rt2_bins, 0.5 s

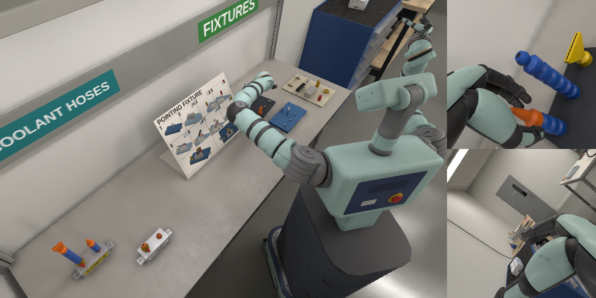R 501 -331 516, 98 8 17, 10 -99 -8, 81, tips 13 -10 103, 18 89 104, 3 90 105. L 673 243 80, 4 9 -100, -95 -30 -6, 31, tips 13 -16 104, 19 -59 106, 5 -60 106. Base. Camera -358 578 982, 61 -12 -78, -19 -98 0

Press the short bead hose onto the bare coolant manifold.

0 128 128 128 128 128 128 0 128 128 128 128 128 128 128 128 128 127 129 106 111 134 148 165 128 127 128 128 128 128 128 128 128 128 128 128
